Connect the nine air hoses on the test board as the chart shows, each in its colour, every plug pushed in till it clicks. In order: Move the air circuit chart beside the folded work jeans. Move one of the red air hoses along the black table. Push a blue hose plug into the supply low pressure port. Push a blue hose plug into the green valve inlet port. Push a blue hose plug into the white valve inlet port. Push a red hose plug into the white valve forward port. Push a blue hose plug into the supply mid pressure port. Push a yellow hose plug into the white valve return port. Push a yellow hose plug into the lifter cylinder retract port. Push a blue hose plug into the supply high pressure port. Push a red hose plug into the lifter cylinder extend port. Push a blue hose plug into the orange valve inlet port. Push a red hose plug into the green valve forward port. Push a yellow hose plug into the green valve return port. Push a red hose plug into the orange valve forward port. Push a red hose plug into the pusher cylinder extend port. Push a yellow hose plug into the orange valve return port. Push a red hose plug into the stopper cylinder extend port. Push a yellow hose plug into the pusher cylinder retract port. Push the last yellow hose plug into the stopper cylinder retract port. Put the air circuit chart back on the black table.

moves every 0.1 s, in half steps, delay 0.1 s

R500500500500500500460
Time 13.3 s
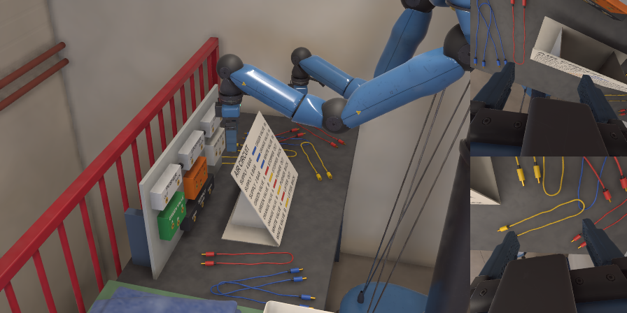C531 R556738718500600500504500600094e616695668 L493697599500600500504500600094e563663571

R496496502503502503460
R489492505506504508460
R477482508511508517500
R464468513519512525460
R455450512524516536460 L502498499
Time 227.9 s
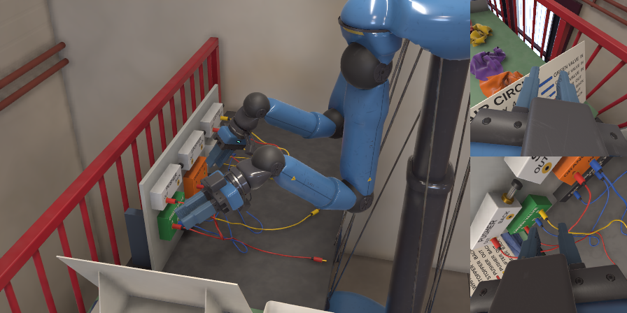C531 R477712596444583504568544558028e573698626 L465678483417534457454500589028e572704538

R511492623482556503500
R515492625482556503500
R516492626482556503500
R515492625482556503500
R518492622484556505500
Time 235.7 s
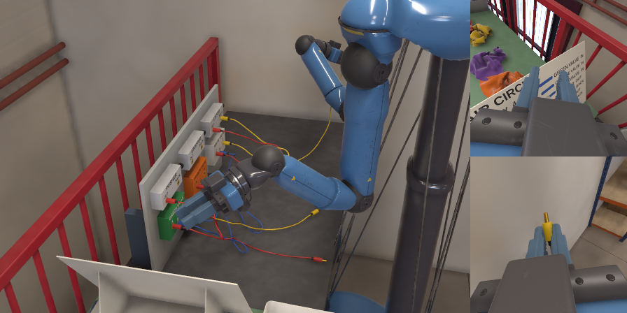C531 R607693740581542541547496412012e594703654 L465678483417534457454500589028e572704538

R459616469470468503500
R454616460469468509500
R447612450470466510500
R437606445471464512500
R431596437473464513500
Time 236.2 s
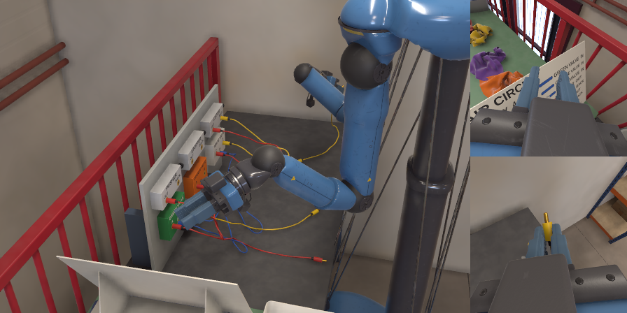C531 R595723728565557550572475435012e603704638 L465678483417534456454500589028e572704538

R427586427474466515500
R425576419472464516500
R426566413471462515500
R428554406470462513500
R432544398466462511500
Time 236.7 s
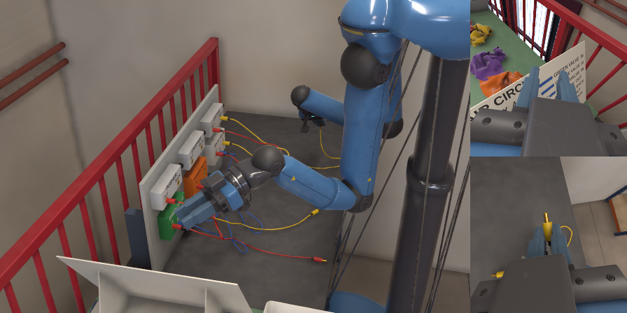C531 R575745706539576551592472471012e615702630 L465678483417534456454500589028e572704538

R437534395465460507500
R439526393465458504500
R436518393465454504500
R435510391466450506500
R438504389469448506500
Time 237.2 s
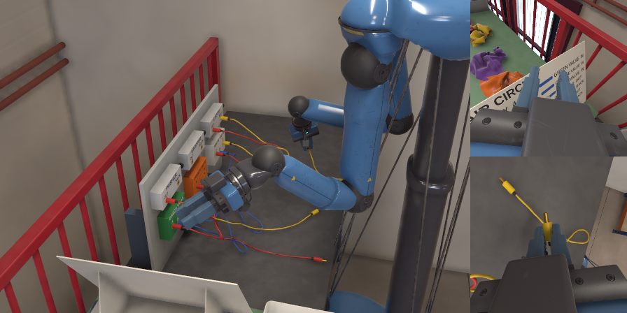C531 R558752677518592536595474518012e624700633 L465678483417534456454500589028e572704538

R442502388469446506500
R443500390472444509500
R439496393474442512500
R425492401478444514500
R409490414485446517500
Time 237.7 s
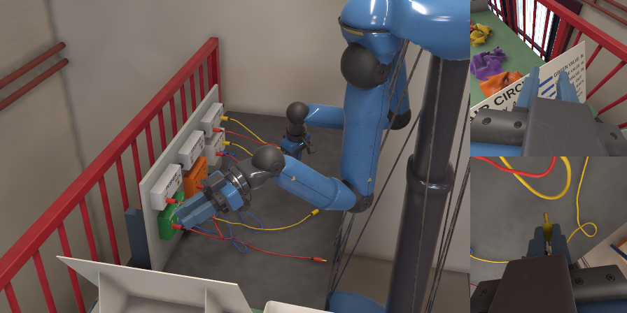C531 R543753647497599516572491568012e625701642 L465678483417534456454500589028e572704538

R391488430492452519500
R376482444499460521500
R368474462505466524500
R367466478508472524500
R372464487510478523500
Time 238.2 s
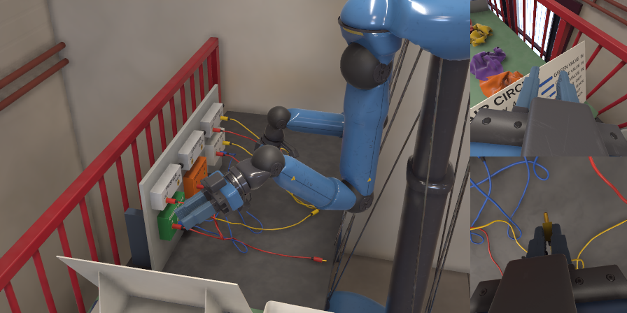C531 R512749631475596509541502591012e607704642 L465678483417534457454500589028e572704538

R382468490510482520500
R398478492508484517500
R413490498507488512500
R435506507
R456518511
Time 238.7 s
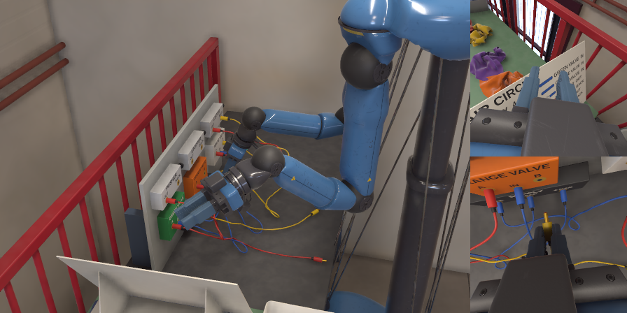C531 R484744629460591511527500596012e587703638 L465678483417534457454500589028e572704538

R469516511500500503500
R479508509
R488502504
hold
hold
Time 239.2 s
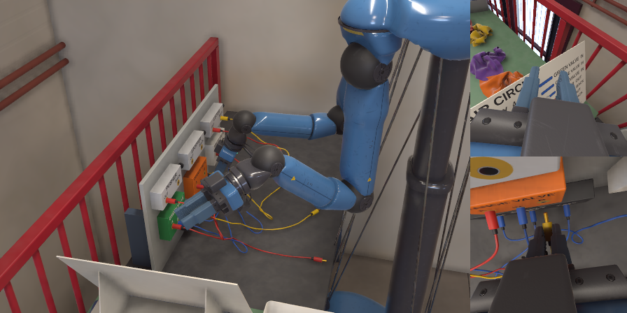C531 R478747631459591511527500596012e580701637 L465678483417534457454500589028e572704538

hold
R492500503499498498500
R485500504499496498500
R484500505
R488500504500498500500
R492500503
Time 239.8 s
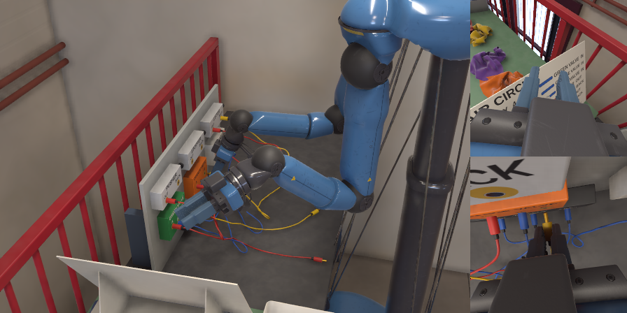C531 R475748632460591510525501597012e578701637 L465678483417534457454500589028e572704538

R492500503
R490500503
R485500504
R478502507
R472502509501500502500
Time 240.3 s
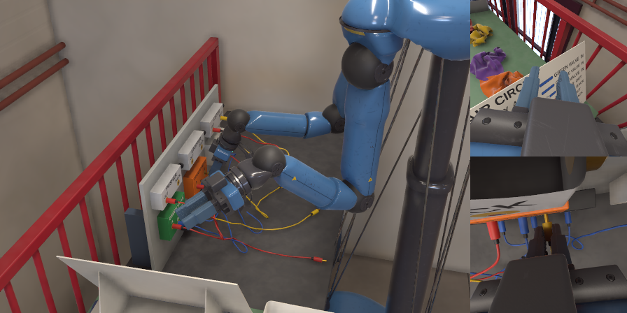C531 R474748632461591510525500597012e576700637 L466678483417534457454500589028e572704538

R472502509
R473502508
R479502506
hold
R485502507
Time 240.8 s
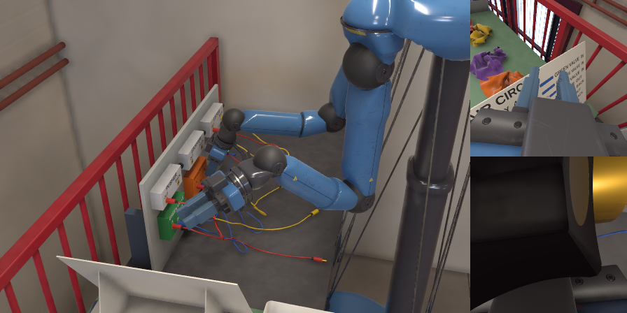C531 R471748633462592510525500597012e572699637 L466677483417534457454500589028e572704538

R491502504
R497502500
R502502499
hold
hold
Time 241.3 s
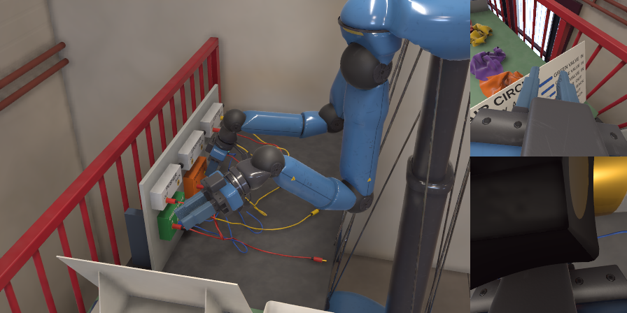C531 R471748633460591510525500597012e574700637 L465678483417534457454500589028e572704538

hold
hold
R502500499500500500516
hold
hold
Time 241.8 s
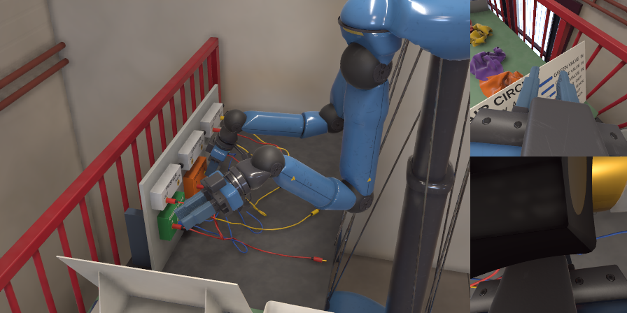C531 R471748633460591510525500597012e574700637 L465678483417534457454500589028e572704538

R502500499
hold
hold
R502494499 L499504506498502497500
R507482500 L498514514495508494500
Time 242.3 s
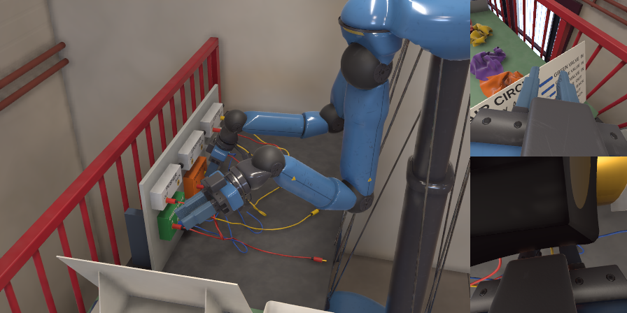C531 R471748633460591510525500597028e574700637 L465678483417534457454500589028e572704538

R520468497 L493528528492514486500
R538456494499502498500 L487544545489520479500
R544436502496506498500 L486560561485528471500
R536410520493510498500 L490572573482536466500
R526398543492514496500 L495576582478542464500
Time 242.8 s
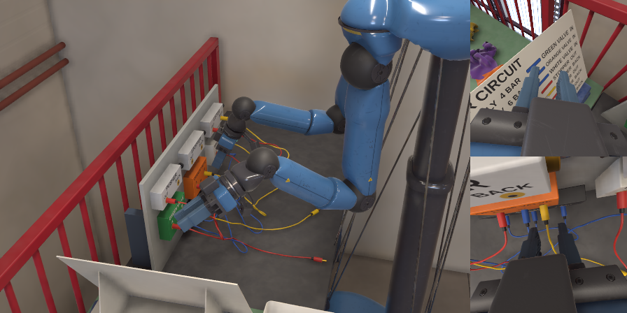C531 R479735633461591509528502596028e579701638 L462690495417547468473517595028e574704539

R517398565490516497500 L502578592478546464500
R518418587491516502500 L509578594477548467500
R524444607493516508500 L516574591477550467500
R534466617497514512500 L524570587477552467500
R547480620501512517500 L533572583477552470500
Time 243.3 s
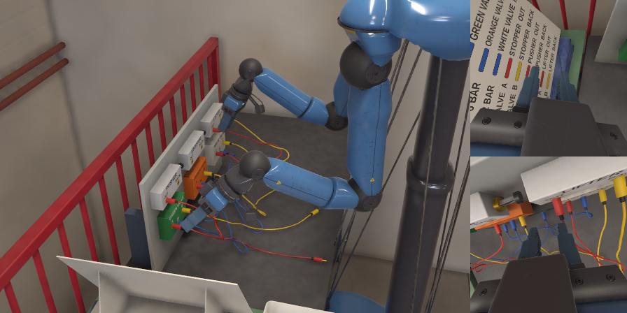C531 R485713655459591508540511591028e577701643 L464711520428568491525539589028e578704539

R554488617506514521500 L542572581479554473500
R557492615509516521500 L546568580481556475500
R562494611511516521500 L550564578481558475500
R570498608514516522500 L556562573481558475500
R576496603517520519500 L561560569483560475500
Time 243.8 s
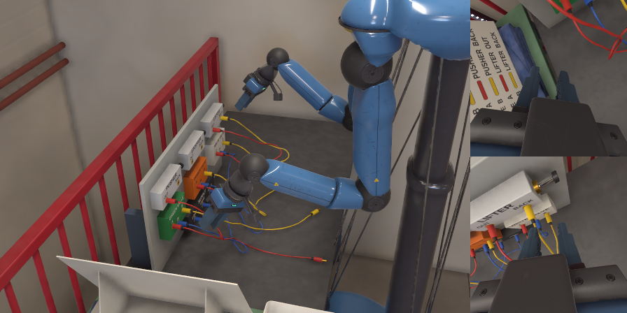C531 R501711687444581519550514586028e593703645 L476730542448585509575541552028e583703538

R584490597519522518500 L565560566485560477500
R587490584521524514500 L570558562486562478500
R583494570522526506500 L575552559486564478500
R569502551522522499500 L579548550489564479500
R549508528515516493500 L581548544491564479500
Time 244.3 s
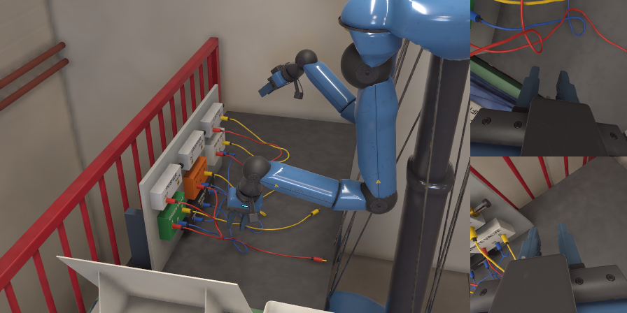C531 R523709710441568544565507576028e608703634 L495746560476595518596526494028e586702535

R528508514510512493500 L582546538491564479500
R511504504 L584542534491566479500
L586536527494566479500
L589530520497566480500
R500500500 L590526512499566478500
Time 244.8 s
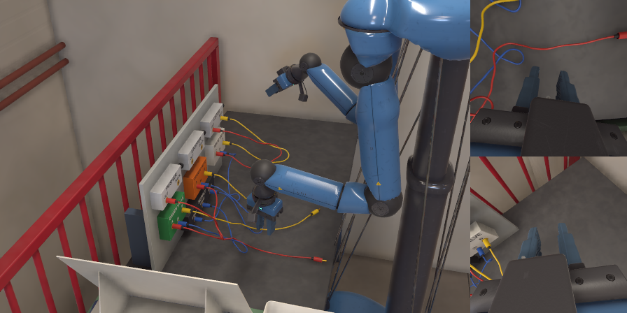C531 R528710713447567552570500571028e611703630 L518757569506598516577505436028e588702531

L591526504500568477500
L592526498502568476500
L591524491502566473500
L589522485503564475500
L582518482506562475500
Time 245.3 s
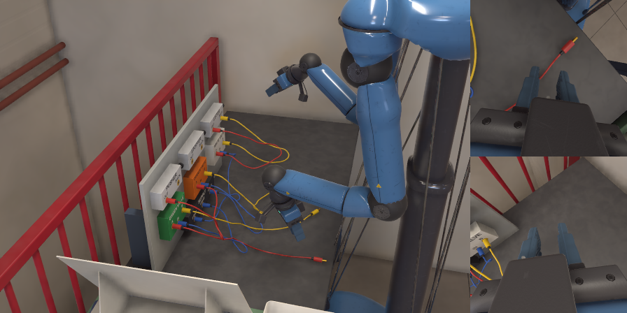C531 R528710713447567552570500571028e611703630 L543765569535594503523495403028e590701526

L572510483505554476500
L561504484504542479500
L546500485504532482500
L530498487503522488500
L515500493502512493500
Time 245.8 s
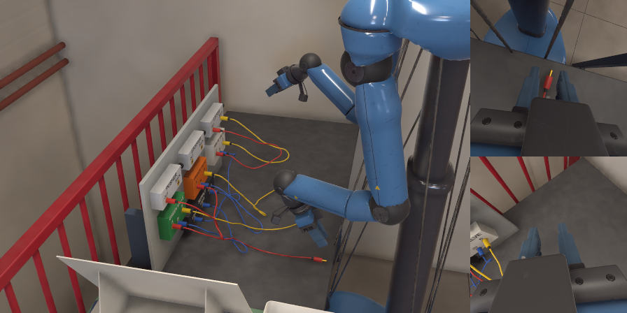C531 R528710713447567552570500571028e611703630 L560767565551586489480499402028e590700521

L506500498
hold
hold
L494506499501502504500
L489512499502506509500
L482518499504508512500
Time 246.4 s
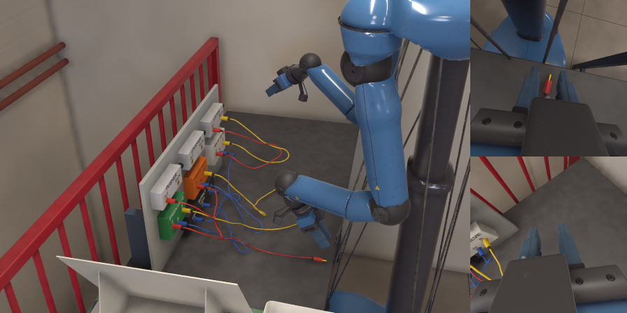C531 R528710713447567552570500571028e611703630 L561767564551585487476500403028e590700520

L476522498504508515500
L479518499504508512500
L486512498502506509500
L493504498
hold
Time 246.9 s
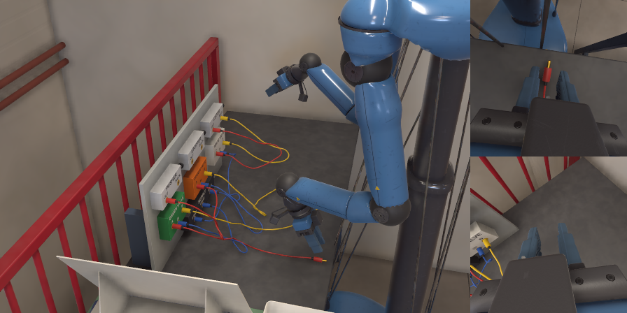C531 R528710713447567552570500571028e611703630 L556772564541590486469500405028e590700520

L500500500
hold
L500502500
L498514501502500499500
L497526502
L497534502
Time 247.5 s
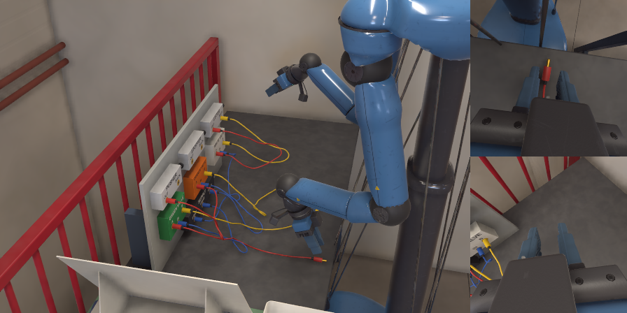C531 R528710713447567552570500571028e611703630 L556773564540591487469500405028e590700520

L498538501
L500534500
L500526500
L500518500
L497512500501500502472
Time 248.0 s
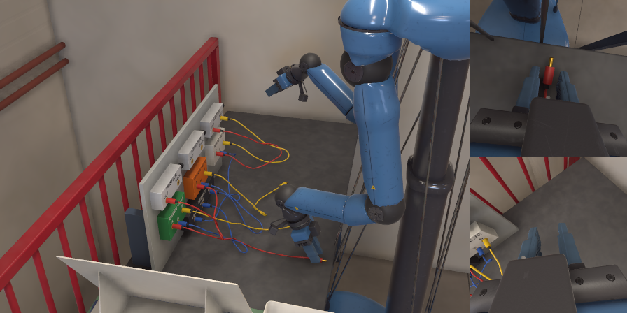C531 R528710713447567552570500571028e611703630 L555783564541590487469500405028e588701522

hold
hold
hold
hold
hold
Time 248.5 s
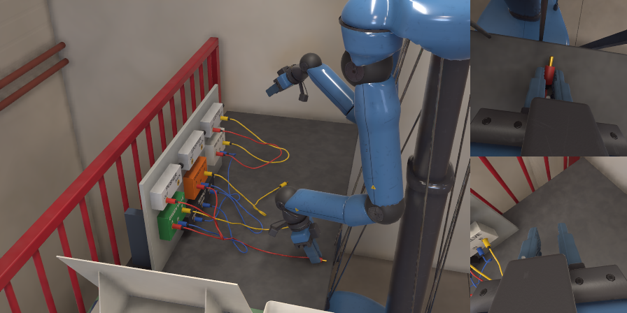C531 R528710713447567552570500571028e612703630 L555784564540591487469500405013e587701523

hold
L500492500
L500476500
L497456502498496501500
L487444510496488505500
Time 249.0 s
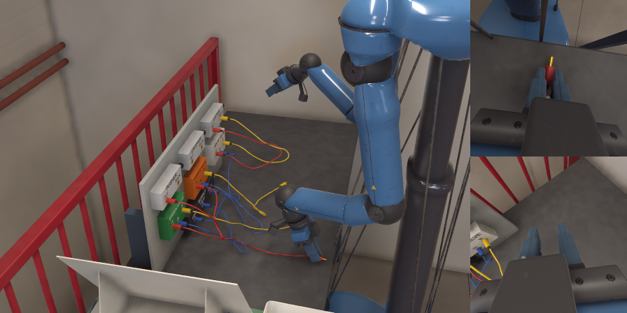C531 R528710713447567552570500571028e611703630 L555781564540591487469500405012e588701522

L466448521490470513500
L446460531485450519500
L435468537484440522500
L432470539485438524500
L436466539487438525500
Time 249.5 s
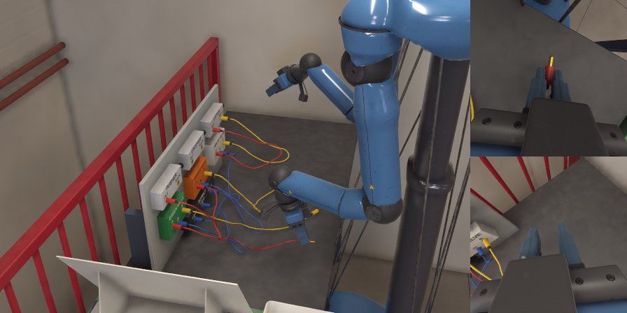C531 R528710713447567552570500571028e611703630 L544769570531595490504489401012e586702524

L440464536488436524500
L441464535493436523500
L442464537497436522500
L442462537499434521500
L440460536499434521500
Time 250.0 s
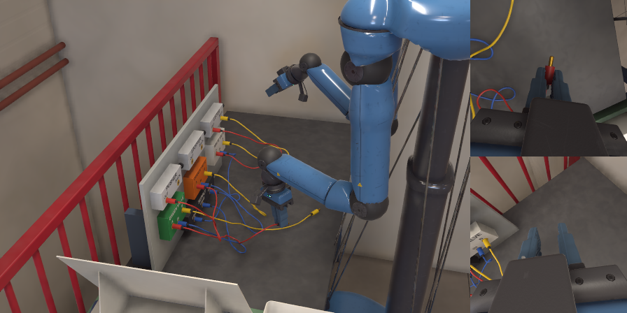C531 R528710713447567552570500571028e611703630 L527759580514599495562488423012e579703530

L440460533500434520500
L444460533503432518500
L447460530506432518500
L451458528508434517500
L449454526511434514500
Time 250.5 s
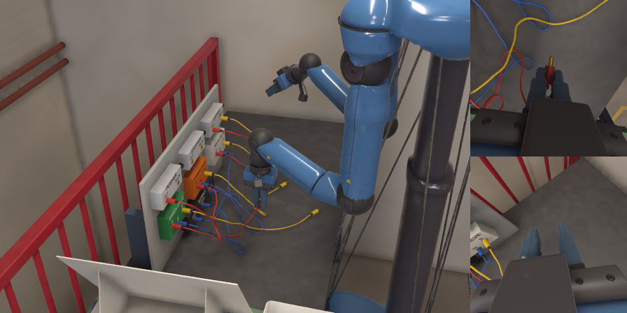C531 R528710713447567552570500571028e611703630 L511748589497600500597503476012e571704537

L446450528514432515500
L447450526515432516500
L448448524517434515500
L451448525520434513500
L453448524521434511500
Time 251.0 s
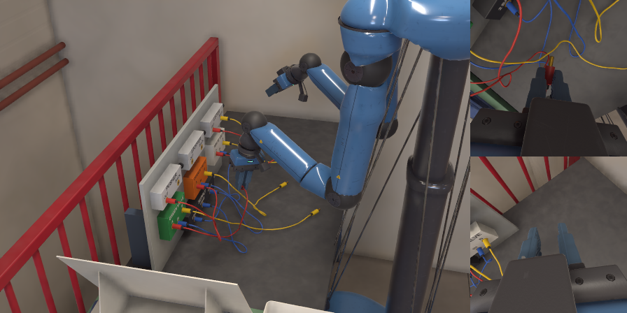C531 R528710713447567552570500571028e611703630 L497735596480598506590516540012e565704543

L453448524521436511500
L453448524524438512500
L456454521524442509500
L459462519523450507500
L459474516519460505500
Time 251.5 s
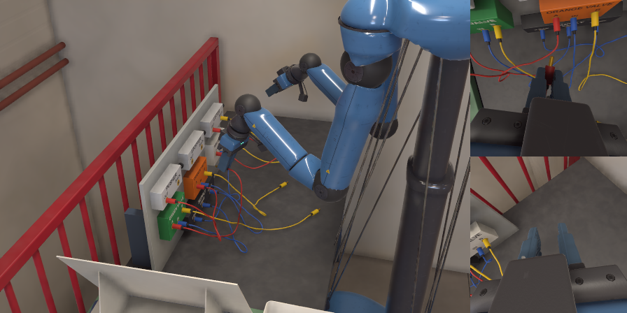C531 R528710713447567552570500571028e611703630 L484721603465593510550509586012e557702549

L460488513515470506500
L463504514508482504500
L467516513503494500500
L473516508
L481510505
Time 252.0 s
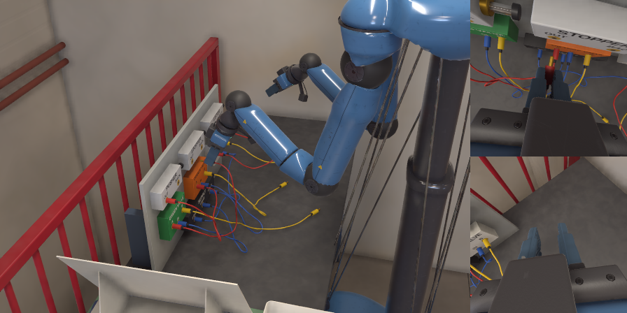C531 R528710713447567552570500571028e611703630 L473719607459591511527500596012e552701553

L491504502
hold
hold
hold
L494496502
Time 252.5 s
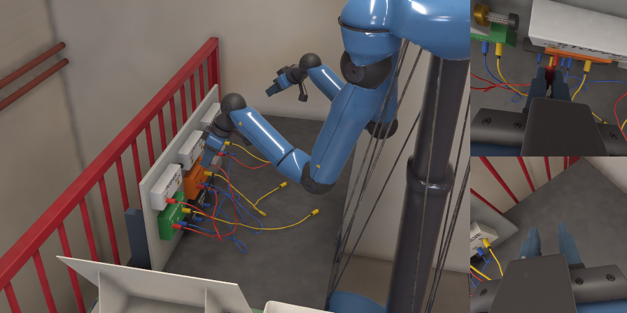C531 R528710713447567552570500571028e611703630 L470721607459591512527500596012e551700554

L488492504
L487494503
L490498503
L491498502
L493498500
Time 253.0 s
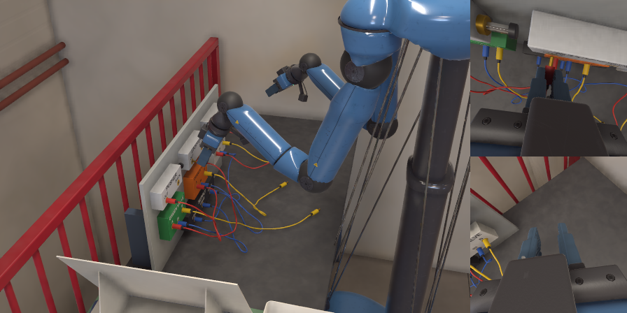C531 R528710713447567552570500571028e611703630 L468720608460591512528500596012e548699555

L492498503
L486496505
L478498507
L476498508
L476498508
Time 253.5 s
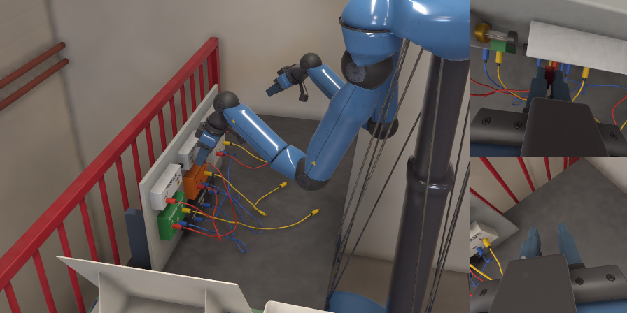C531 R528710713447567552570500571028e612703630 L465720608460591511528500596012e546698557

L476498508
L479496506
hold
L486496505
L492496503
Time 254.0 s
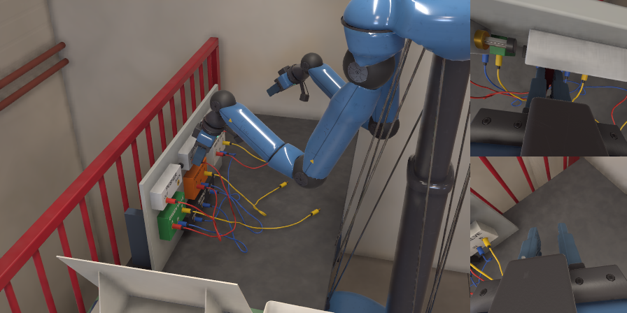C531 R529710713447567552570500571028e612703630 L464720609461592511528500596012e544698558

L497496502
L501496502
L501496502
L501496502
hold
